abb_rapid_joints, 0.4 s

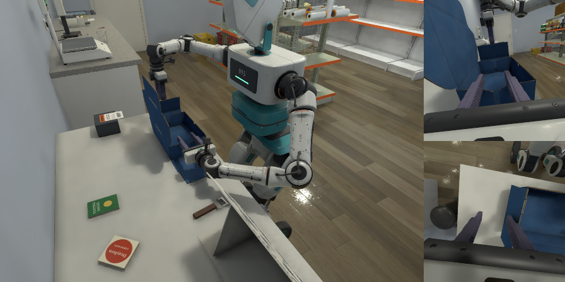R joints 95 70 -85 111 -85 99 -138, 408 -346 912, -1 -1 -100, 1 100 -1, 62. L joints 36 42 -59 98 142 -44 87, 413 -26 868, -1 -100 -6, -100 1 0, 53. Torso joints 286. Base. Camera 748 871 1522, -38 -72 -58, -88 47 -1
T_ROB_R: MoveAbsJ [95.3,69.8,-85.3,110.6,-84.8,99.0,-138.4], vmax, fine, tool0;
T_ROB_R: g_MoveTo 61.8;
T_ROB_L: MoveAbsJ [36.0,42.3,-59.3,98.0,141.6,-43.8,86.9], vmax, fine, tool0;
T_ROB_L: g_MoveTo 52.7;
Set_torso [286.2];
Set_base [0.0,0.0,0.0];

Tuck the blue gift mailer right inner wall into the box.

T_ROB_R: MoveAbsJ [95.1,65.8,-84.7,112.0,-84.0,99.0,-132.9], vmax, fine, tool0;
T_ROB_L: MoveAbsJ [35.7,42.1,-59.7,97.3,141.3,-44.0,86.7], vmax, fine, tool0;
T_ROB_L: g_MoveTo 53.9;
